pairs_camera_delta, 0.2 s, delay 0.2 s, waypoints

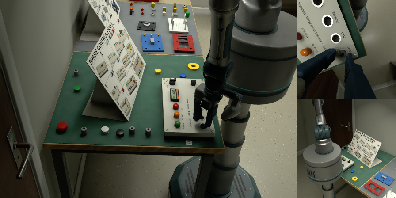R 216 88 1213, -4 76 64, 76 44 -48, 30. Base. Camera 911, 4 -77 -64

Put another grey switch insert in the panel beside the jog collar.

position x=-117 y=-7 z=-38 rotation rx=-0.2 ry=-0.3 rz=-0.1 | base forward=+0 left=+0 turn_left=+0.0
